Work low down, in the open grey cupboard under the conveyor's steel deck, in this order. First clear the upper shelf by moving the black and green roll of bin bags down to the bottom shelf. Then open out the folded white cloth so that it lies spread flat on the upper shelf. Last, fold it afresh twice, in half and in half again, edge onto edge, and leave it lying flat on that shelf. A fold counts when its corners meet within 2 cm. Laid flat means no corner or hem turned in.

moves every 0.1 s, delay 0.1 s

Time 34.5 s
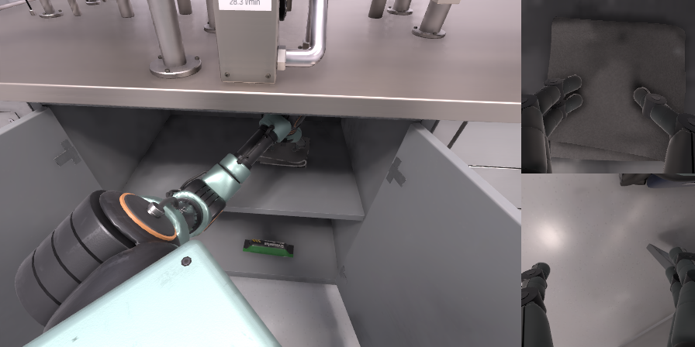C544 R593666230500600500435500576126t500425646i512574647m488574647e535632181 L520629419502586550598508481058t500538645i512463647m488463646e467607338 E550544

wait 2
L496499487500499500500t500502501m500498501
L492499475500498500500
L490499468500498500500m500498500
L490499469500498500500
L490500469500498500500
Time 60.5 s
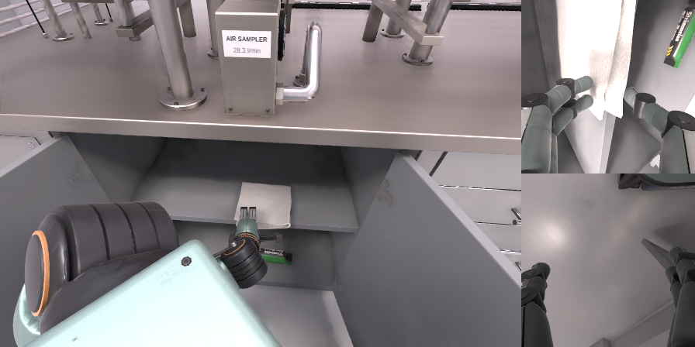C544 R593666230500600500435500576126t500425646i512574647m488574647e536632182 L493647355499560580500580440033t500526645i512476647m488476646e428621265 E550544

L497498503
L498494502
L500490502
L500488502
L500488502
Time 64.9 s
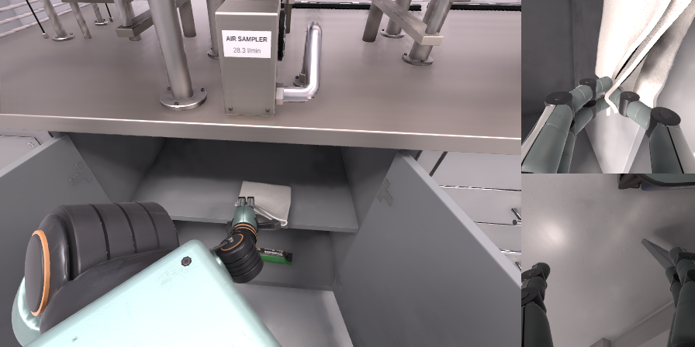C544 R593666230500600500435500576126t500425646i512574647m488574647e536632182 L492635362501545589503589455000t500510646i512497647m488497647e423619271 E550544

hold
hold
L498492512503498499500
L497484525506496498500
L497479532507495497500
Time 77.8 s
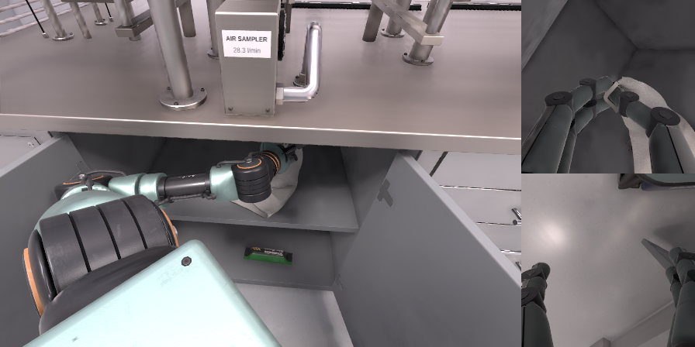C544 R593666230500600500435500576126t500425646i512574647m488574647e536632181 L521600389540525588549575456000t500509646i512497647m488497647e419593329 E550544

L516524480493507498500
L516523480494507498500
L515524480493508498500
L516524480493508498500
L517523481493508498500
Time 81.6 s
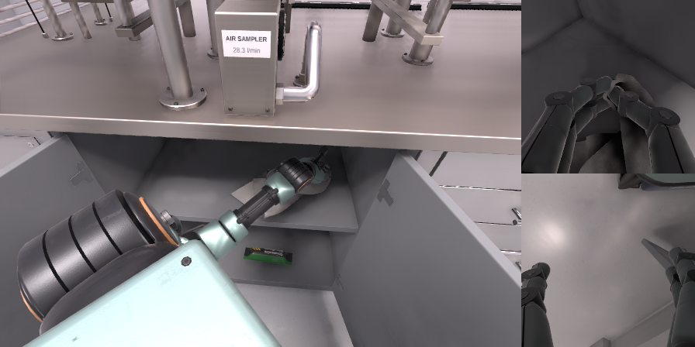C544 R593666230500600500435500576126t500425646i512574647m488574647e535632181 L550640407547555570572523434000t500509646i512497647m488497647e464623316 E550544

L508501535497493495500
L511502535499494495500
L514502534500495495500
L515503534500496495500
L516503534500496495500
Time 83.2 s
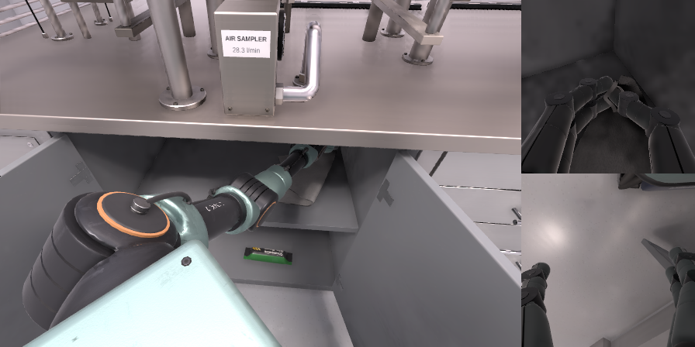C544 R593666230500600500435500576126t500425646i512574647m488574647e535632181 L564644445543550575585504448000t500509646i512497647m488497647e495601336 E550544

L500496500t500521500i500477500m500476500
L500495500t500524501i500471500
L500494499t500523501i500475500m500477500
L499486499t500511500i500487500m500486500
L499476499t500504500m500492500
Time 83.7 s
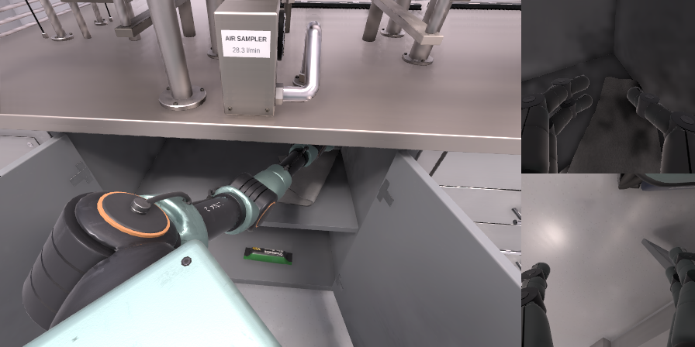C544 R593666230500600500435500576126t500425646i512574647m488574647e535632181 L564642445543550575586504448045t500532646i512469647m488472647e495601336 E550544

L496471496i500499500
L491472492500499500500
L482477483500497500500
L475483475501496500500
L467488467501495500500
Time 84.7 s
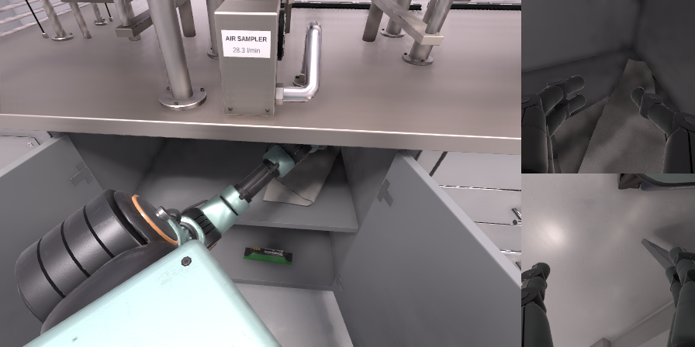C544 R593666230500600500435500576126t500425646i512574647m488574647e535632181 L539624420533549581591506460050t500534646i512467647m488467647e464617326 E550544

L459489460501494500500
L459490461501494501500
L458490460501493501500
L460489461500493501500
L464490466500494500500
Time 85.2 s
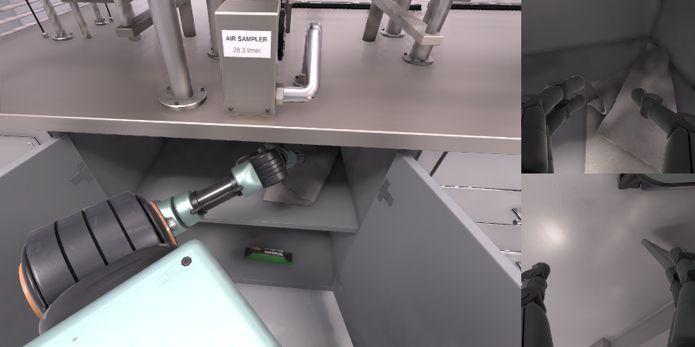C544 R593666230500600500435500576126t500425646i512574647m488574647e535632181 L518619399523548584595507470050t500534646i512467647m488467647e436612322 E550544

L468491470500495500500
L474493474501496501500
L486496486
L494498496500499500500
hold
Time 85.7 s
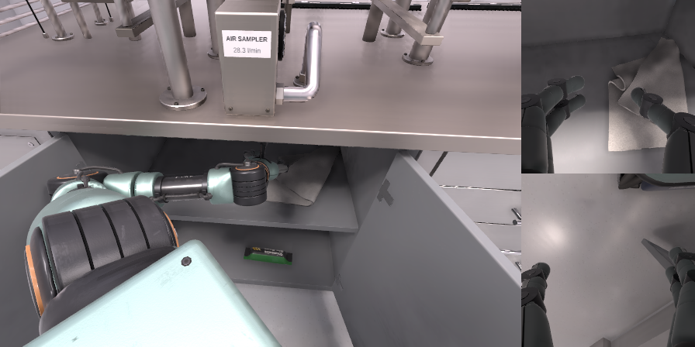C544 R593666230500600500435500576126t500425646i512574647m488574647e536632182 L506616387518548586597508476050t500534646i512467647m488467647e417590329 E550544

L500499500
hold
hold
L503508499494498502500
L506519497488496503500
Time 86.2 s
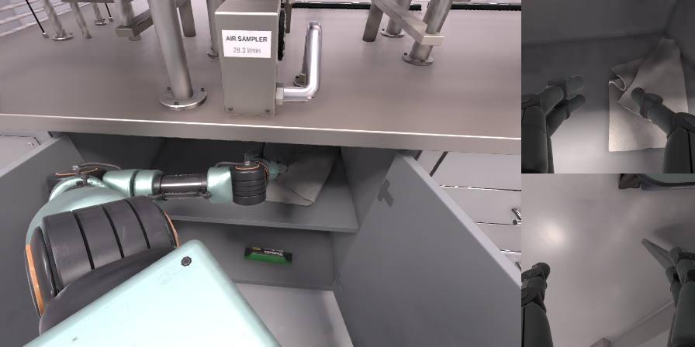C544 R593666230500600500435500576126t500425646i512574647m488574647e536632182 L506616388517548586597508476050t500534646i512467647m488467647e416588330 E550544

L509526496485495504500
L510526496485495504500
L511526496484495504500
L510527497484495504500
L510527497484495504500
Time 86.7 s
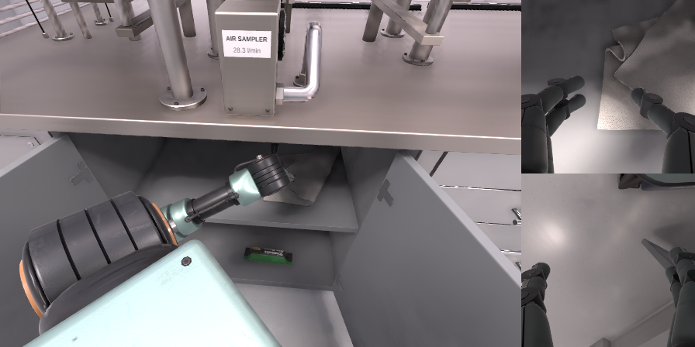C544 R593666230500600500435500576126t500425646i512574647m488574647e535632182 L510631386506571570598508483050t500534646i512467647m488467647e434614319 E550544

L509526497484495504500
L508523497487497503500
L504519498493498502500
L501516498497499501500
L500513499
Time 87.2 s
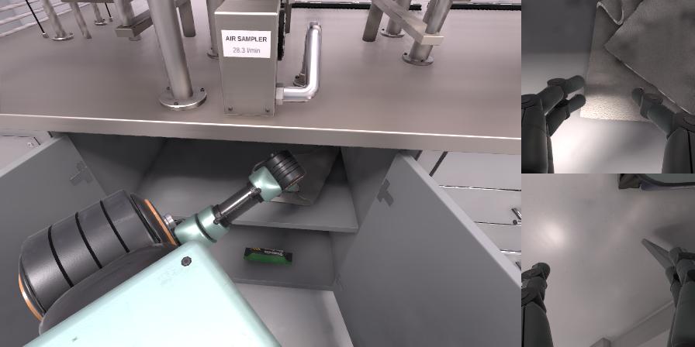C544 R593666230500600500435500576126t500425646i512574647m488574647e535632181 L514644384498584554599511487050t500534646i512467647m488467647e450622316 E550544

L500509500
hold
hold
hold
L492500496500499500500
L484501493500498500500
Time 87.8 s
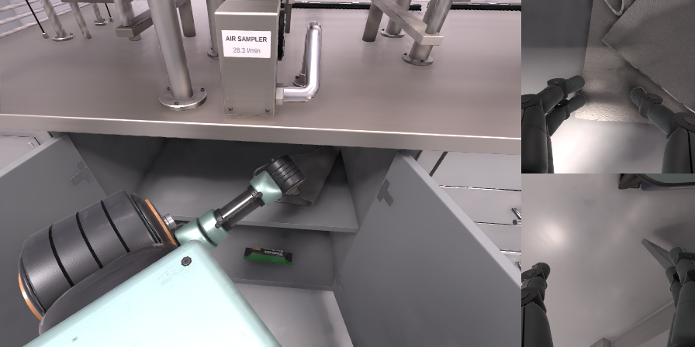C544 R593666230500600500435500576126t500425646i512574647m488574647e535632182 L514647384498585553599511487050t500534646i512467647m488467647e451623314 E550544

L478501490500497500500
L477500490500497500500
L476500490500497501500
L475500490500497501500
L475500490500496500500
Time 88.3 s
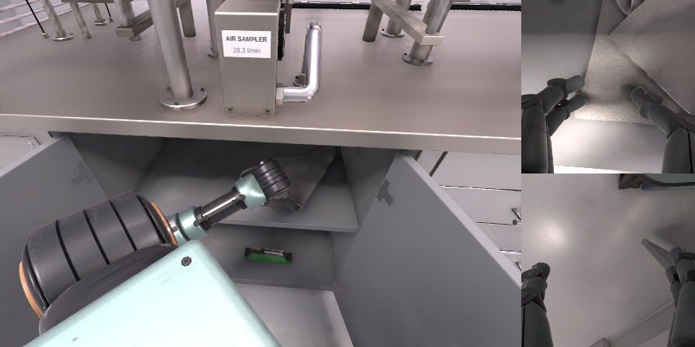C544 R593666230500600500435500576126t500425646i512574647m488574647e535632182 L504647380496584554599510491050t500534646i512467647m488467647e437617316 E550544

L478500491500496500500
L485500494
L494500497
hold
hold
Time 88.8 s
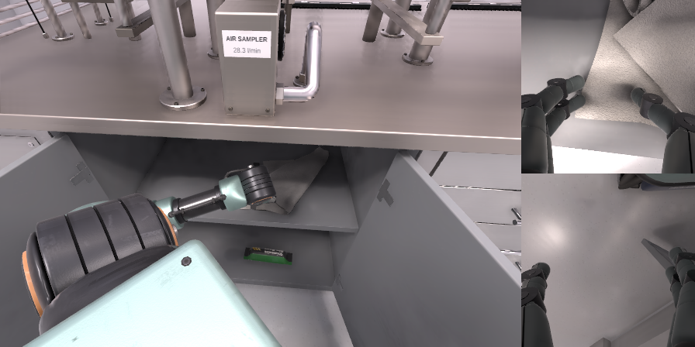C544 R593666230500600500435500576126t500425646i512574647m488574647e536632182 L495647376494584554599510496050t500534646i512467647m488467647e425608319 E550544

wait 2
L500498500
L500487502
L502475507
L508474521504501499500
L514480535507502498500
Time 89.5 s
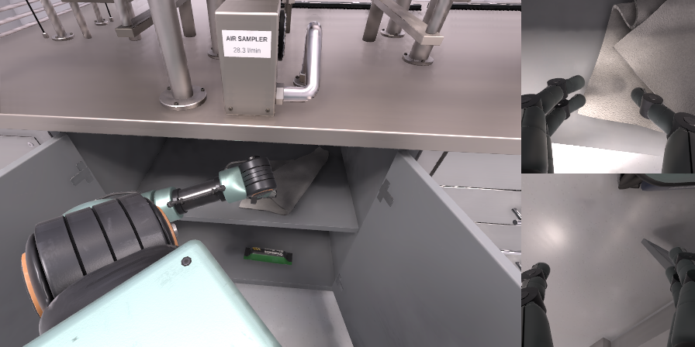C544 R593666230500600500435500576126t500425646i512574647m488574647e536632182 L497640380494583555599510495050t500534646i512467647m488467647e425603325 E550544

L518485546509503498500
L519486550510503498500
L520487551511503498500
L518488547510502498500
L512491530506501498500
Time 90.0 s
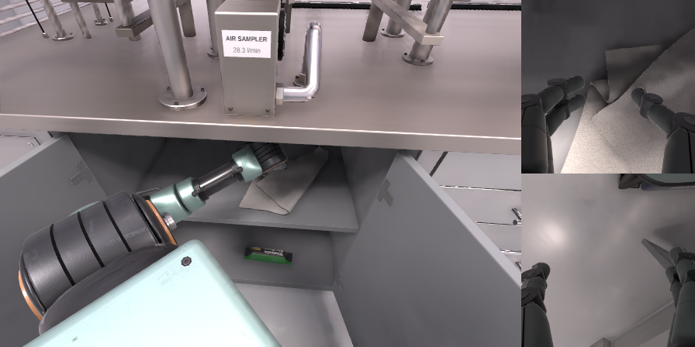C544 R593666230500600500435500576126t500425646i512574647m488574647e535632181 L505634403499575567599508492050t500534646i512467647m488467647e437609327 E550544

L504495511503501499500
hold
L500499499
hold
L501500501500499500500t500496500i500505500m500504500
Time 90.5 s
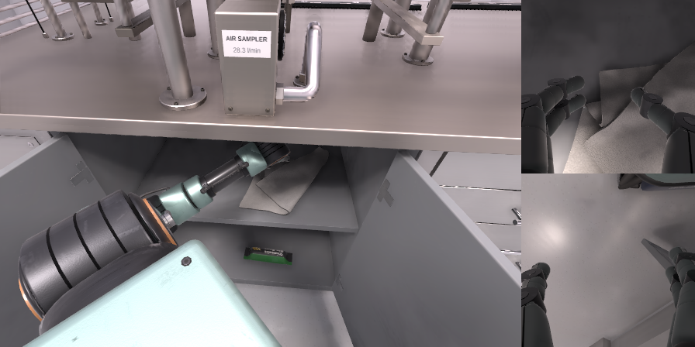C544 R593666230500600500435500576126t500425646i512574647m488574647e535632181 L507632409501572569599507492050t500534646i512467647m488467647e441610329 E550544

L504507512496496501500t500495500m500505500
L508514523491493503500t500495500i500505500m500505500
L512518528488492504500t500499500i500501500m500501500
L512518527488492504500t500493499i500505499m500505499
L509517520491494503500t500498500i500503500m500503500
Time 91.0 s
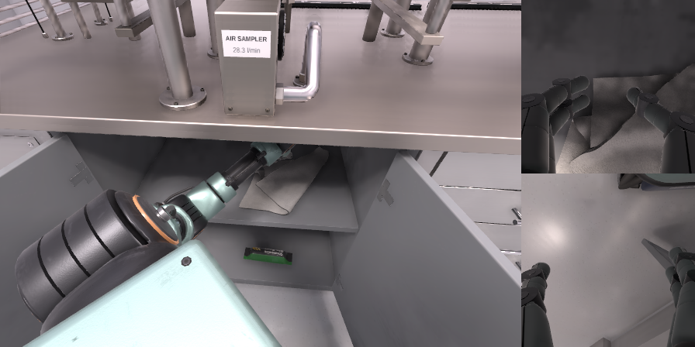C544 R593666230500600500435500576126t500425646i512574647m488574647e535632181 L511640419490582557599511501040t500529646i512472647m488472647e462612332 E550544

L505515512495496502500t500494499i500505499m500505499
L502514505498498501500t500501500i500501500m500501500
L500512503i500499500m500499500
L494508510501501500500
L487502520501502500500i500499500
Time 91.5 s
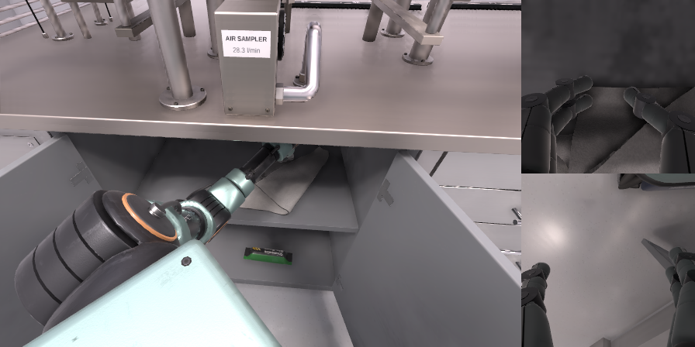C544 R593666230500600500435500576126t500425646i512574647m488574647e535632181 L512647423486584552599513504035t500526645i512475646m488475646e469611333 E550544

L483500525501502500500
L483500526501502500500
L484500525501502501500
L484500526501502501500t500501501m500499501
L484500526501502500500
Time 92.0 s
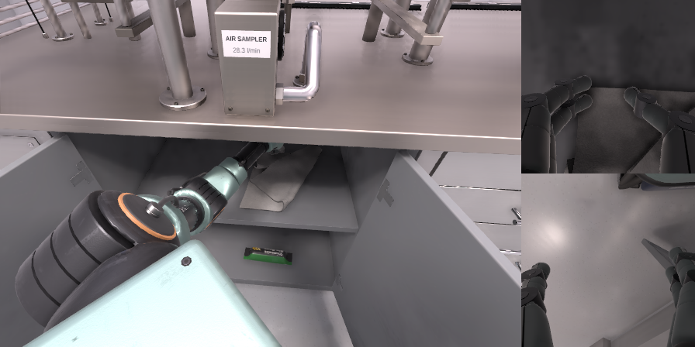C544 R593666230500600500435500576126t500425646i512574647m488574647e535632181 L505647436488583554599514501035t500527645i512474646m488474646e467606338 E550544

L484500525501502500500
L484500525501503500500
L485500523
L489500515501501501500
Lt500501500
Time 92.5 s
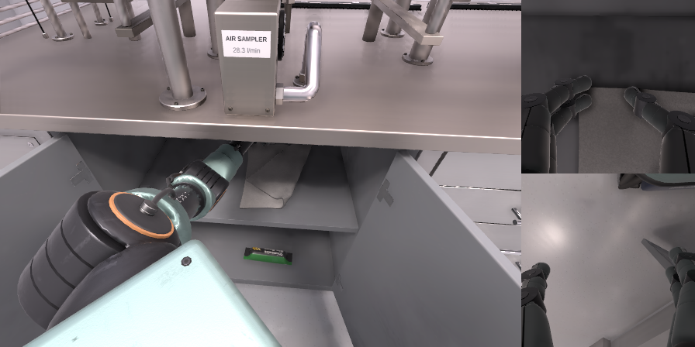C544 R593666230500600500435500576126t500425646i512574647m488574647e535632181 L497647449490583555599514497036t500527646i512474646m488474647e469599344 E550544

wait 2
Lt500501500m500499500
L500499499t500505500i500497500m500496499
L500489494t500510500i500493500m500491499
L499478487t500511500m500490499
L498477475501503499500t500506500m500495500
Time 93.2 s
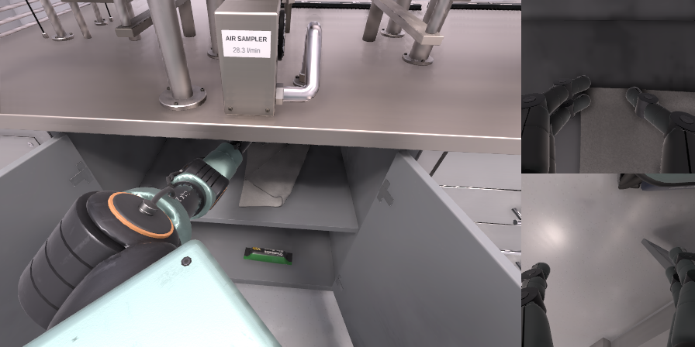C544 R593666230500600500435500576126t500425646i512574647m488574647e535632181 L496646449490582556599514497042t500531645i512472646m488471646e468599344 E550544

L497485462501505498500t500500501m500499500
L497494452500507497500t500498500
L497496446500508497500t500498500m500501500
L497497443500509497500
L498498444499508497500t500499500
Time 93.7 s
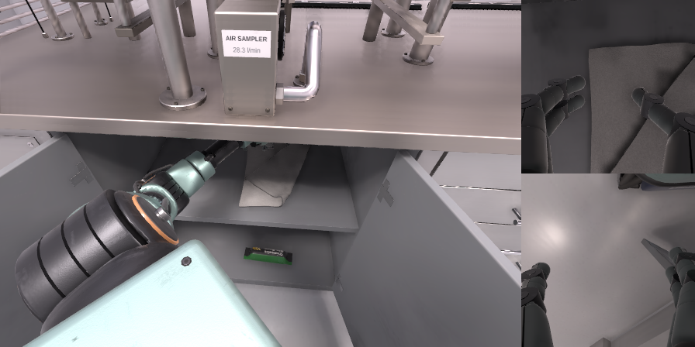C544 R593666230500600500435500576126t500425646i512574647m488574647e535632181 L495639429497582558599511488051t500535646i512467646m488466646e443602337 E550544

L498498448499508497500
L498498451500507498500
L499498461499506498500
L500499480
hold
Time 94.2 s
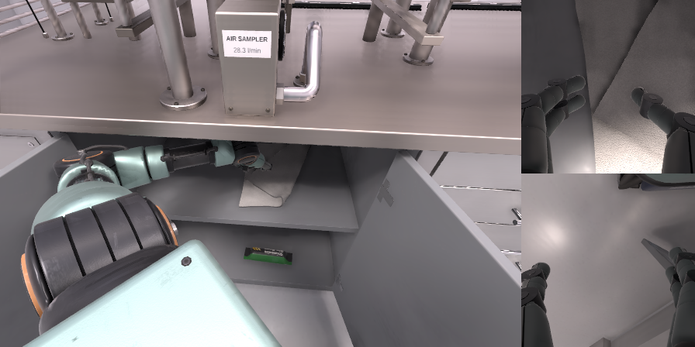C544 R593666230500600500435500576126t500425646i512574647m488574647e536632181 L495639404508581558597508476050t500534646i512467646m488466646e419581337 E550544

hold
hold
L500499499
L500500499500501500500
L500507499497505501500
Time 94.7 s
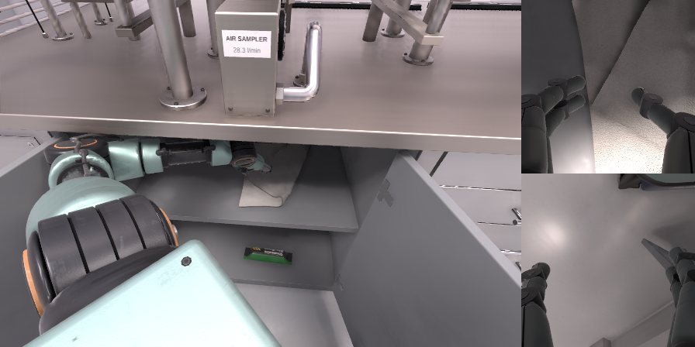C544 R593666230500600500435500576126t500425646i512574647m488574647e536632181 L495639402509582557597507475050t500534646i512467646m488466646e418578338 E550544

L501514499495508501500
L501517499496506501500
L500514499
L500507499500501500500
hold
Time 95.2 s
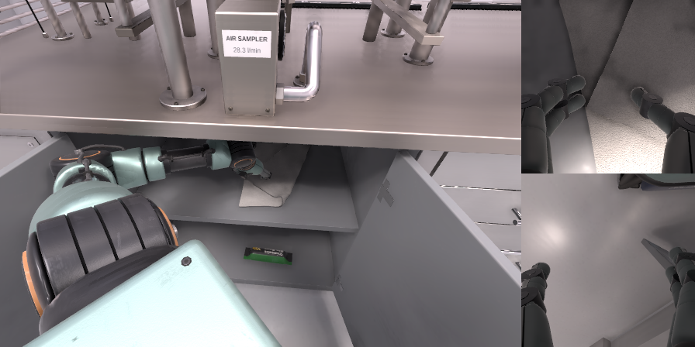C544 R593666230500600500435500576126t500425646i512574647m488574647e535632181 L495646402512585552594507467050t500534646i512467646m488466646e419584335 E550544

hold
L501499503
L502499506
L502500505
hold
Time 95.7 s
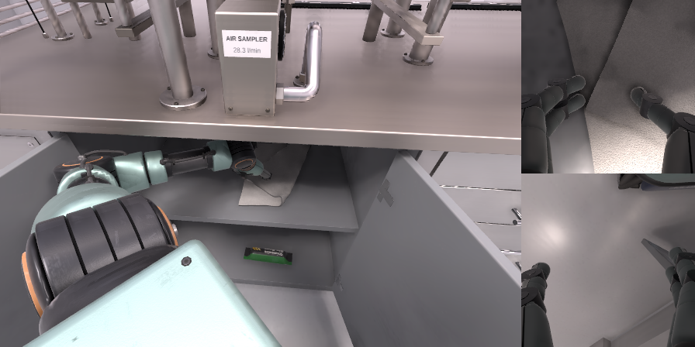C544 R593666230500600500435500576126t500425646i512574647m488574647e536632181 L496646403513585551594506466050t500534646i512467646m488466646e420586334 E550544

hold
hold
L501499499501500502500t500495500i500505500m500504500
L503498499502500504500
L504498498t500495500m500504500
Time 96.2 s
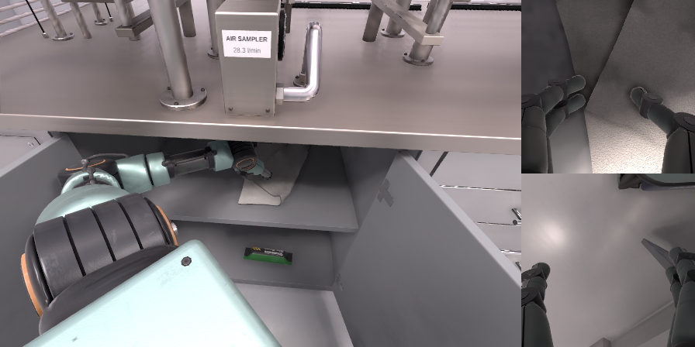C544 R593666230500600500435500576126t500425646i512574647m488574647e536632181 L496646404512585552594507466049t500533646i512468646m488467646e421588334 E550544

L503499498501500503500t500495500i500505500m500504500
L503499498t500495500i500505500m500504500
L503499498501500502500t500495500i500505500m500504500
L503499498501499502500t500495500i500505500m500504500
L503499498501500502500t500495500i500505500m500504500
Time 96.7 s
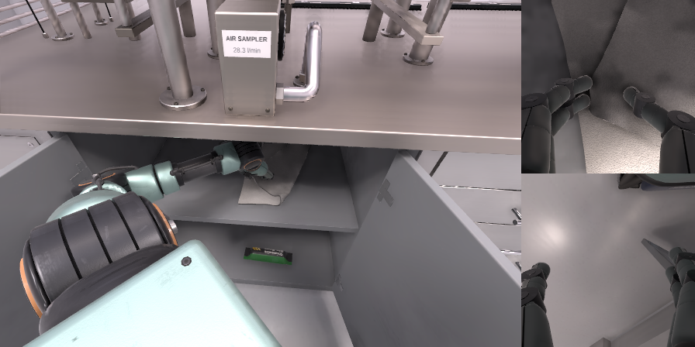C544 R593666230500600500435500576126t500425646i512574647m488574647e535632181 L498646403508584553593512466034t500525645i512476646m488473646e425596332 E550544

L503499498501500502500t500495500i500505500m500504500
L504499498501500503500t500495500i500505500m500504500
L504499498501500503500t500495500i500505500m500504500
L503499498501500503500t500495500i500505500m500504500
L503499499502500504500t500496500i500505500m500504500
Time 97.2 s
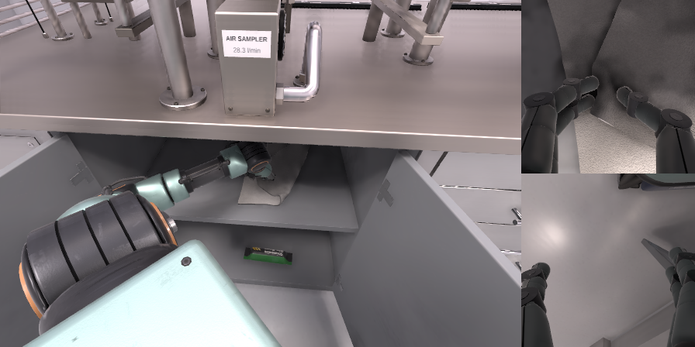C544 R593666230500600500435500576126t500425646i512574647m488574647e535632181 L500646403504584554593517467020t500518645i512482646m488478646e429602330 E550544

L503500499502500505500t500495500i500505500m500504500
L503500499t500495500i500505500m500504500
L501499499501500502500t500496500i500505500m500504500
L500499499t500496500i500505500m500504500
Lt500496500i500505500m500504500
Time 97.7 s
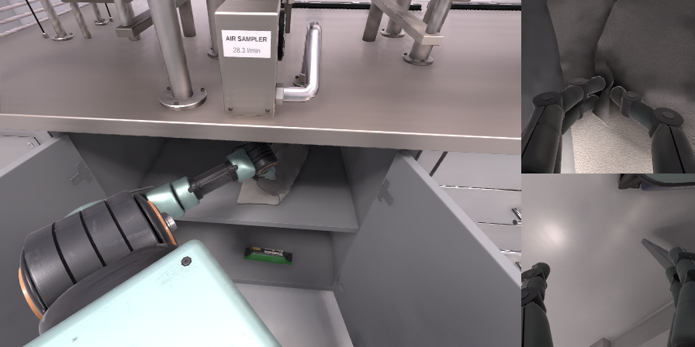C544 R593666230500600500435500576126t500425646i512574647m488574647e535632181 L501646402500583556592523467007t500511645i512489647m488484646e434607328 E550544

Lt500495500i500505500m500504500
Lt500495500i500506499m500504500
Lt500494499i500507499m500504500
Lt500499499i500506499m500505500
Li500504498m500506500
Lm500506500
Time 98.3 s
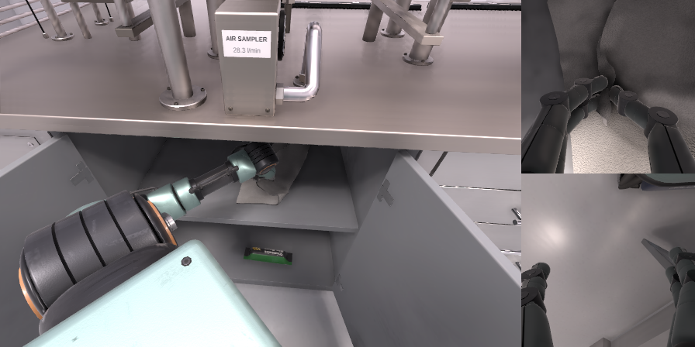C544 R593666230500600500435500576126t500425646i512574647m488574647e535632181 L501646402499583556592523467002t500509647i512492649m488489647e435608327 E550544

Lm500507499
Lm500507499
L502495498m500508499
L505485496m500506499
L508476495502501498500t500489495i500509496m500509495
L510472493506504494500t500480490i500515493m500515492
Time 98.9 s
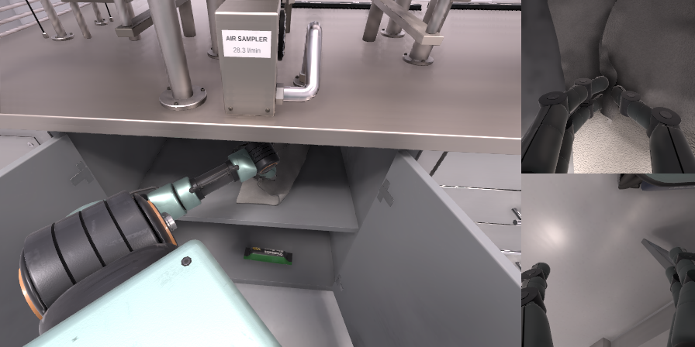C544 R593666230500600500435500576126t500425646i512574647m488574647e535632181 L502644401499583556592523467001t500511647i512492647m488494648e435607328 E550544

L512475491510506490500t500473485i500520490m500520489
L513475490512508488500
L514477489511508488500t500475486
L516478488511509487500
L519482488510509488500
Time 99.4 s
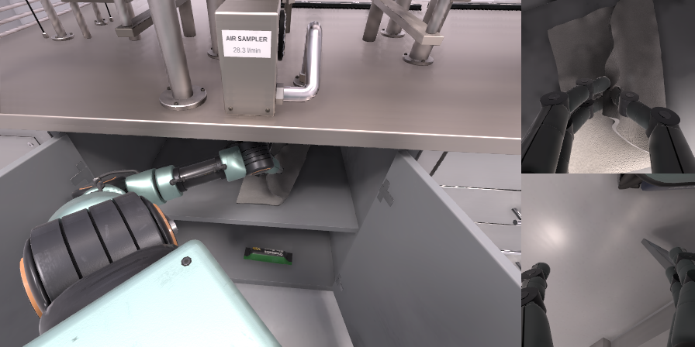C544 R593666230500600500435500576126t500425646i512574647m488574647e536632181 L509630397521569569590513459000t500509646i512494647m488494647e421591332 E550544

L522484488509510491500
L525487488506509495500
L528489488503509499500
L530492488502510501500
L531494488502510502500
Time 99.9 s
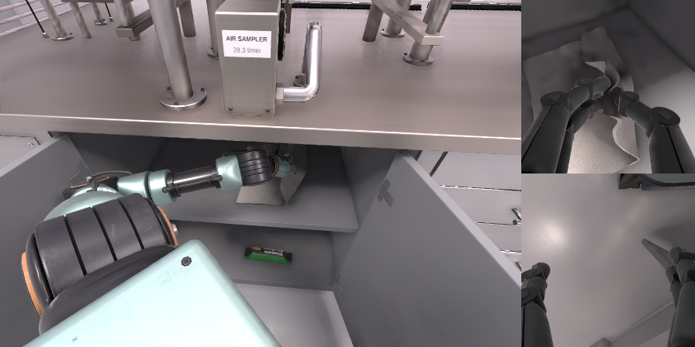C544 R593666230500600500435500576126t500425646i512574647m488574647e536632181 L521623392538559571585509448000t500509646i512494647m488495647e423597329 E550544

L530497488502510502500
L528501489501510502500
L525505489500509503500
L525508489499507504500
L524511489497505505500
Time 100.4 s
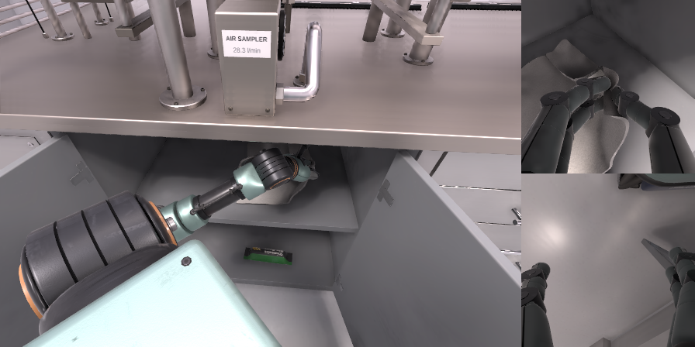C544 R593666230500600500435500576126t500425646i512574647m488574647e535632181 L536623386548559565574513434000t500509646i512494647m488495647e440616319 E550544

L523514490496504506500
L522518490496504507500
L519521490496504507500
L517522491495504506500
L516522492495504506500
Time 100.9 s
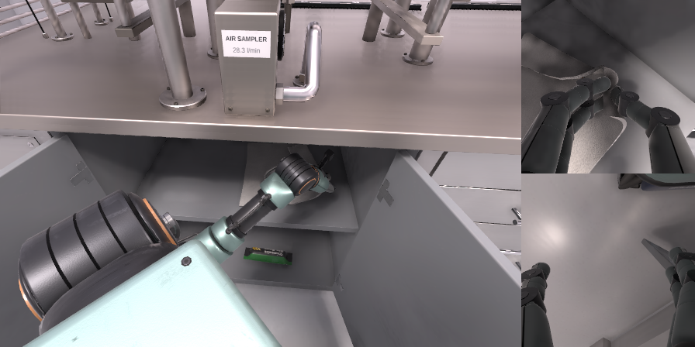C544 R593666230500600500435500576126t500425646i512574647m488574647e535632182 L548632381545568557567517427000t500509646i512494646m488495647e461626309 E550544

L516522492496503506500
L516522491496503506500
L513518493496503505500
L507509496498502503500
hold
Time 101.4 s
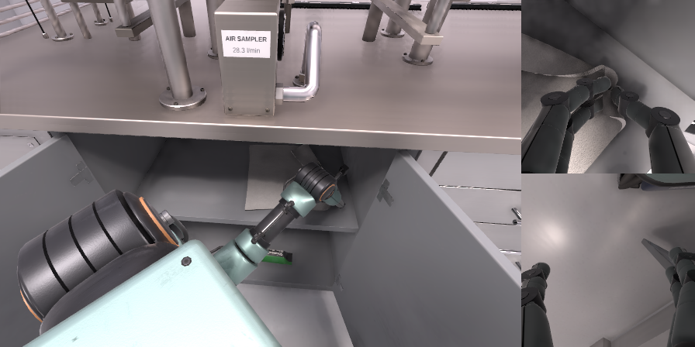C544 R593666230500600500435500576126t500425646i512574647m488574647e535632182 L556644377541577549560517422000t500509646i512495646m488495647e474628303 E550544

hold
L499498500
L500498499t500478488i500516492m500516492
L501499498t500492494i500503497m500503496
L502499496t500509499i500487500m500487500
L502499496t500517500i500481500m500482500
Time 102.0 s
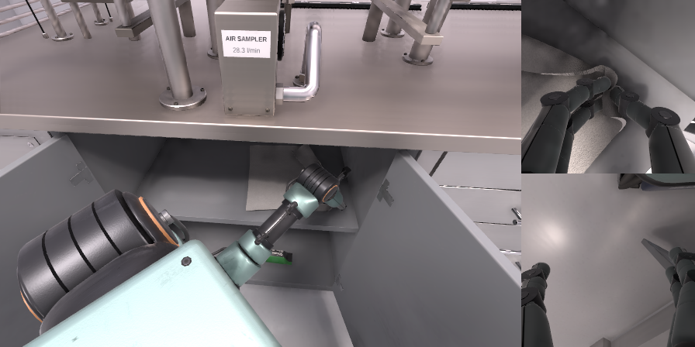C544 R593666230500600500435500576126t500425646i512574647m488574647e535632181 L557645376541578548560517422000t500509646i512494646m488495647e475629302 E550544

L501499495t500518501i500480501m500479501
L501499496t500512500i500488500m500487500
L502499495t500504500i500495500m500495500
L502499495
L502499495t500499500i500501500
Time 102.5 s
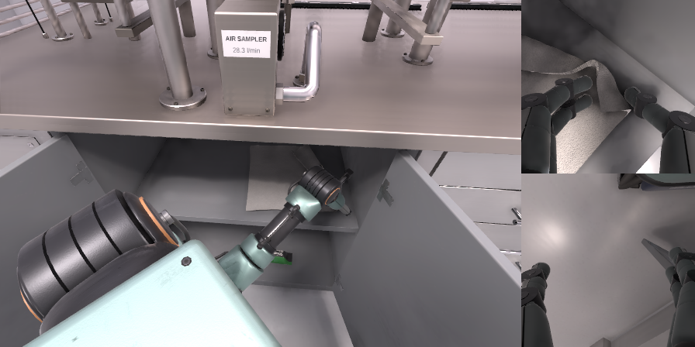C544 R593666230500600500435500576126t500425646i512574647m488574647e535632181 L558645374541578548560517422036t500527645i512474646m488474647e477629300 E550544

L502499496
L502496497
L501489498
L500480499
L500474500
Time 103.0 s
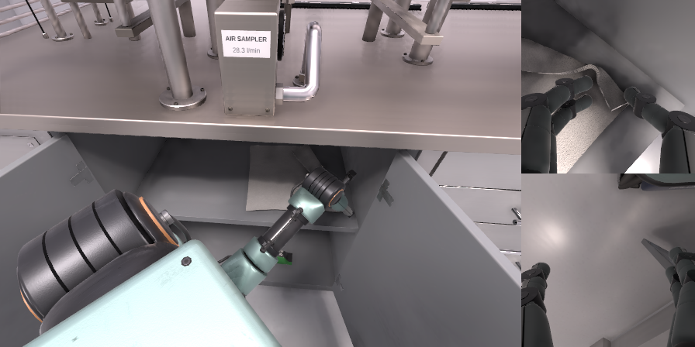C544 R593666230500600500435500576126t500425646i512574647m488574647e535632182 L559643372541578548560517422035t500526645i512475646m488475647e478629298 E550544

L495474508501498499500
L485481523503494497500
L477487536505490496500
L474490541505489495500
L474490542505489495500
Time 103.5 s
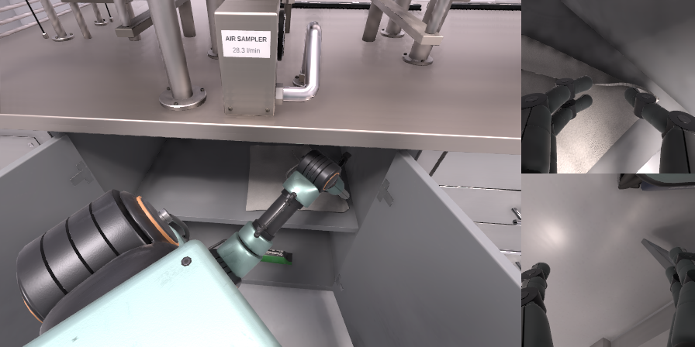C544 R593666230500600500435500576126t500425646i512574647m488574647e535632181 L553633381539574554566518427034t500526645i512475646m488475647e474627307 E550544

L474490542505489495500
L475490540506490495500
L474490540506490495500
L479492533505491496500
L489495518
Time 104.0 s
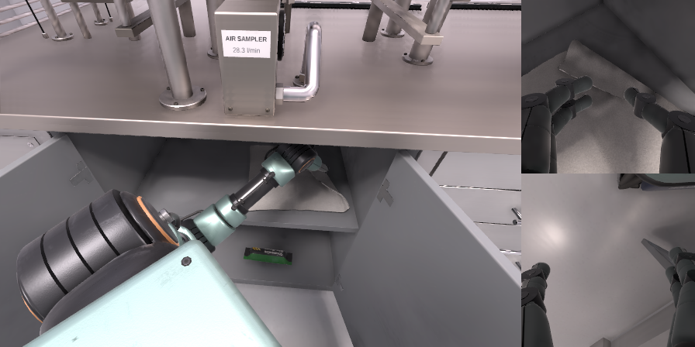C544 R593666230500600500435500576126t500425646i512574647m488574647e535632181 L540628403534565567580518443034t500526645i512475646m488475647e460620322 E550544

hold
hold
L494506506501501504500
L487513514501502508500
L484516519501503509500
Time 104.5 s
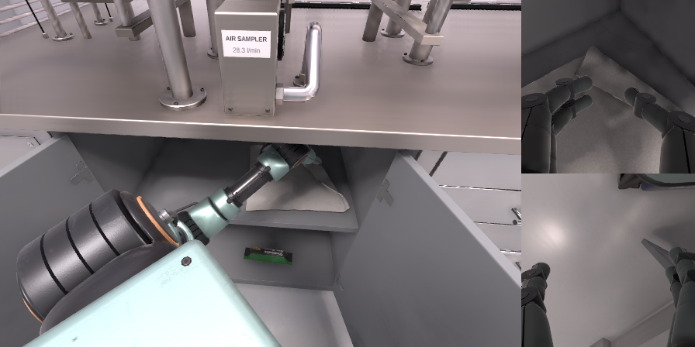C544 R593666230500600500435500576126t500425646i512574647m488574647e535632181 L536628409531564571582519446034t500526645i512475646m488475647e458618324 E550544

L484516519501503510500
L485516518502503510500
L485516518502503510500
L485516518501502509500
L486515517501502508500
